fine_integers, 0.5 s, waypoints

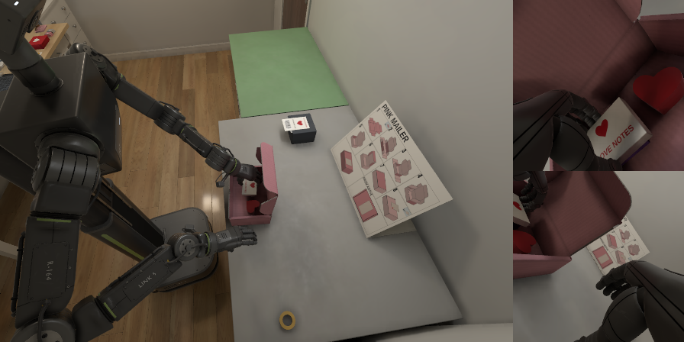R 384 -353 117, 35 -14 -93, 93 20 32, 67, tips 13 -1 104, 18 79 106, 3 79 105, -10 79 102, -23 80 90. L 480 -111 43, 5 10 -99, -94 34 -1, 52, tips 13 -8 104, 17 -73 105, 4 -74 105, -10 -70 102, -23 -69 92. Base. Camera 374 -597 867, 15 54 -83, 95 -31 -3
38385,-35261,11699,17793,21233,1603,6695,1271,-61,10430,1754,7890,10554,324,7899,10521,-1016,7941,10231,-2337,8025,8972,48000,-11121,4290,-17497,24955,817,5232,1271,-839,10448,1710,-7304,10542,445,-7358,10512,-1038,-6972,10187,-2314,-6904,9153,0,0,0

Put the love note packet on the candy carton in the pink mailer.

38310,-35236,11740,17781,21227,1596,6678,1290,-109,10438,1746,7875,10555,326,7882,10520,-1011,7937,10234,-2316,7965,8966,47909,-11059,3610,-17513,24977,933,5885,1286,-483,10454,1721,-7692,10537,434,-7633,10526,-1051,-7236,10181,-2317,-7262,9155,0,-7,2
